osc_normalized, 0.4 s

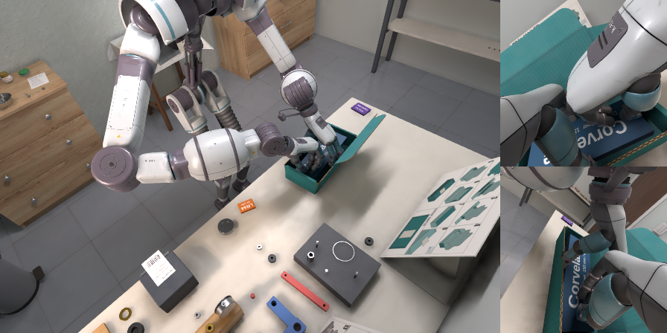R 598 -100 51, 18 5 -98, 40 91 12, 11, tips 21 42 153, 29 72 153, 6 74 154. L 602 -24 49, 0 0 -100, -100 0 0, 81, tips 17 -9 154, 29 -113 155, 5 -108 156. Base. Camera 946 -709 907, -47 44 -77, 76 64 -10

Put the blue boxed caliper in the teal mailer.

[0.000, 0.000, 0.000, 0.000, 0.000, 0.000, 0.76, 0.000, 0.000, 0.000, 0.002, 0.017, 0.008, 0.000, 0.000, 0.000, 0.004, -0.003, 0.087, 0.000, 0.000, 0.000, -0.58, 0.016, -0.004, -0.003, 0.003, 0.013, 0.000, 0.004, 0.002, -0.002, 0.000, 0.000, 0.000]
